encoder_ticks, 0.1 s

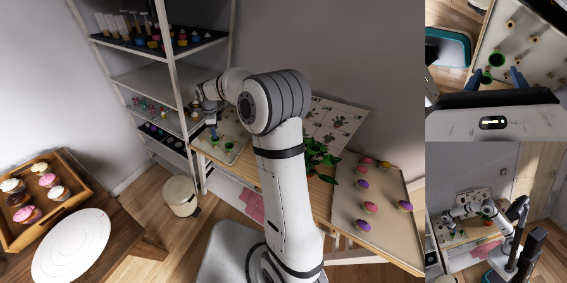R joints -42 31 88 -10 66 120, 505 349 138, 5 -17 -98, 96 28 0, 64. Torso joints 390. Base. Camera -1 178 641, 64 23 -74, 34 -94 0
1573,2400,3049,1932,2795,3418,64,390,0,0,2048

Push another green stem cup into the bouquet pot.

1570,2426,3047,1933,2775,3426,64,391,0,0,2048
